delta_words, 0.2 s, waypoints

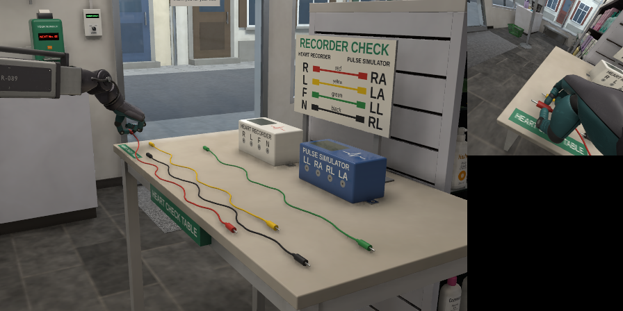R -340 386 1637, -12 97 23, 88 0 47, 0, tips 18 36 104, 19 58 104, 7 33 76, -8 29 69, -17 31 61. Base. Camera 1270, 0 27 96, 100 0 0

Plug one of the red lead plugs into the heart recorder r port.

R right 9 up 2 away 1 cw 2 tipleft 1t500502499i501496498m500500501r500499500l500500501
